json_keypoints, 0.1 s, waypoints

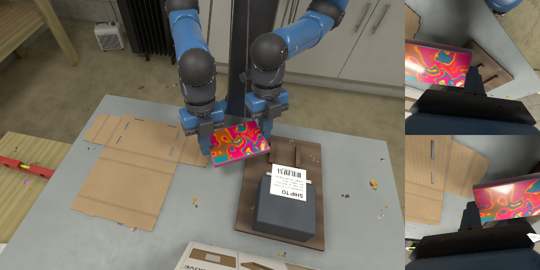R 498 20 847, 22 14 -97, -60 80 -2, 0. L 396 155 846, 19 18 -97, -61 79 3, 0. Base. Camera 815 148 1385, -54 -23 -81, -35 94 -3
{"right": {"points": [471.8, 2.9, 963.4, 504.0, 11.6, 847.7, 492.0, 27.6, 847.3]}, "left": {"points": [373.0, 133.0, 962.1, 389.7, 162.5, 846.5, 402.0, 146.8, 846.0]}, "base": [0.0, 0.0, 0.000]}

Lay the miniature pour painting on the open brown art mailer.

{"right": {"points": [467.4, 6.9, 963.1, 498.6, 17.2, 847.2, 486.7, 33.3, 847.2]}, "left": {"points": [375.7, 130.0, 964.3, 394.1, 157.0, 848.4, 406.4, 141.1, 848.4]}, "base": [2.7, 0.6, -0.035]}
